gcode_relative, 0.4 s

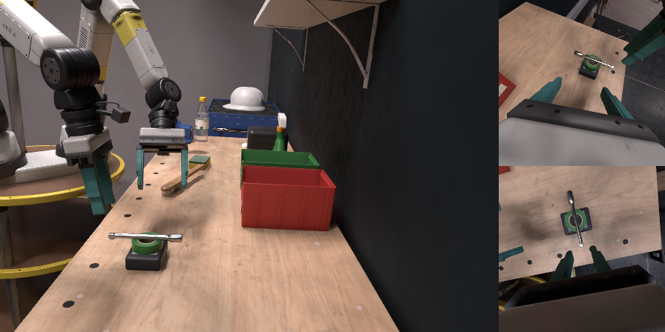R 670 -83 127, 13 12 -98, 71 -70 0, 40. L 628 85 120, 58 -41 -71, -57 -82 0, 90. Camera 1336 -398 431, -64 71 -29, 73 68 7

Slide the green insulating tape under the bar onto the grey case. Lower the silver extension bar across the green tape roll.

T1 G91 G1 X-12.4 Y-13.9 Z41.4
